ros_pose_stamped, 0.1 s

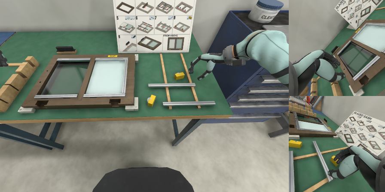R 524 -227 82, -19 33 -93, 83 56 3, 30, tips 12 18 105, 18 61 105, 3 60 106. L 443 403 204, 0 0 -100, -100 0 0, 24, tips 13 -21 105, 17 -58 105, 3 -58 105. Base. Camera 183 -2 430, 56 -2 -83, -3 -100 1
right_pose: {position: {x: 0.5235, y: -0.2271, z: 0.0823}, orientation: {x: -0.458, y: -0.868, z: -0.102, w: 0.162}}
right_gripper: {position: 0.0303}
right_thumb: {thumb_x: 0.0121, thumb_y: 0.0177, thumb_z: 0.1046}
right_index: {index_x: 0.0179, index_y: 0.0608, index_z: 0.1051}
right_middle: {middle_x: 0.0032, middle_y: 0.0603, middle_z: 0.1055}
left_pose: {position: {x: 0.4425, y: 0.4028, z: 0.2043}, orientation: {x: 0.707, y: -0.708, z: 0.000, w: 0.001}}
left_gripper: {position: 0.0242}
left_thumb: {thumb_x: 0.0125, thumb_y: -0.0210, thumb_z: 0.1045}
left_index: {index_x: 0.0172, index_y: -0.0580, index_z: 0.1053}
left_middle: {middle_x: 0.0034, middle_y: -0.0577, middle_z: 0.1052}
base: {forward: 0.0000, left: 0.0000, turn_left: 0.000}

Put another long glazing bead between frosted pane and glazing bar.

right_pose: {position: {x: 0.5157, y: -0.2688, z: 0.0842}, orientation: {x: -0.515, y: -0.828, z: -0.128, w: 0.181}}
right_thumb: {thumb_x: 0.0122, thumb_y: 0.0177, thumb_z: 0.1046}
right_index: {index_x: 0.0179, index_y: 0.0609, index_z: 0.1051}
right_middle: {middle_x: 0.0033, middle_y: 0.0604, middle_z: 0.1055}
left_pose: {position: {x: 0.4426, y: 0.4030, z: 0.2041}, orientation: {x: 0.707, y: -0.708, z: -0.001, w: 0.001}}
left_gripper: {position: 0.0240}
left_thumb: {thumb_x: 0.0126, thumb_y: -0.0209, thumb_z: 0.1045}
left_index: {index_x: 0.0172, index_y: -0.0579, index_z: 0.1053}
left_middle: {middle_x: 0.0034, middle_y: -0.0583, middle_z: 0.1051}
